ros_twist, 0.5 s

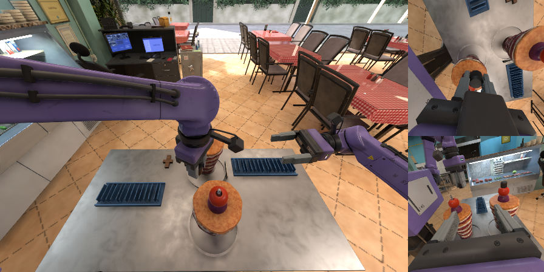R 415 -245 386, -1 99 -17, 100 1 0, 80. L 339 20 389, 1 1 -100, 88 -48 0, 30. Base. Head 0 45. Camera 131 -1 722, 71 0 -70, 0 -100 0

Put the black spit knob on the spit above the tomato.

right_twist: {linear: {x: 0.000, y: 0.000, z: 0.000}, angular: {x: 0.00, y: 0.00, z: 0.00}}
right_gripper: {position: 0.080}
left_twist: {linear: {x: -0.076, y: -0.093, z: -0.008}, angular: {x: -0.01, y: 0.00, z: -0.01}}
left_gripper: {position: 0.024}
cmd_vel: {linear: {x: 0.000, y: 0.000}, angular: {z: 0.000}}
head: {pan: 0.00, tilt: 0.00}
